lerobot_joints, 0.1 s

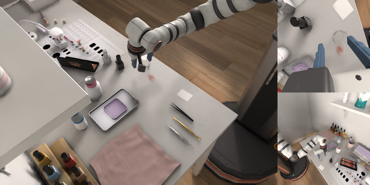R joints 11 45 98 32 -111 105, 383 -450 808, -4 -23 -97, -97 23 -1, 62. Torso joints 701. Camera 772 58 1477, -36 -47 -81, -73 68 -7
{"j1.pos": 11.3, "j2.pos": 44.6, "j3.pos": 98.1, "j4.pos": 32.0, "j5.pos": -110.5, "j6.pos": 105.1, "grip.pos": 64, "t1.pos": 700.7}

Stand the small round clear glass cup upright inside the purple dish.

{"j1.pos": 0.6, "j2.pos": 54.7, "j3.pos": 106.6, "j4.pos": 42.0, "j5.pos": -106.8, "j6.pos": 115.5, "grip.pos": 64, "t1.pos": 700.7}
